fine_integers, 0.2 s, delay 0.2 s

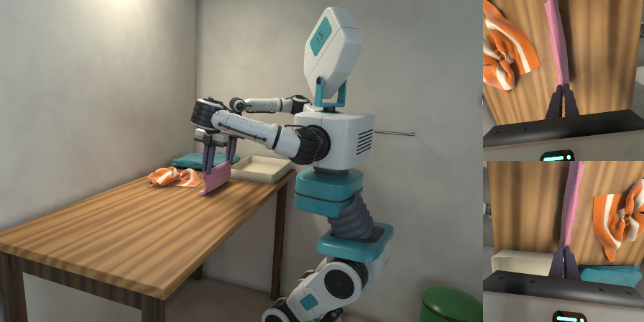R 560 -86 906, 12 2 -99, 97 22 13, 5. L 517 128 904, 13 3 -99, -97 -21 -13, 6. Base. Camera -400 1242 1290, 54 -81 -23, -82 -56 4
55971,-8569,90555,19086,23852,1467,464,51718,12794,90425,-23643,19033,-1237,645,0,0,0

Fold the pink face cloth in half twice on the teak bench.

53998,-9034,89278,18664,23294,2660,0,49813,12356,89186,-23037,18538,-2056,766,3,-1,0
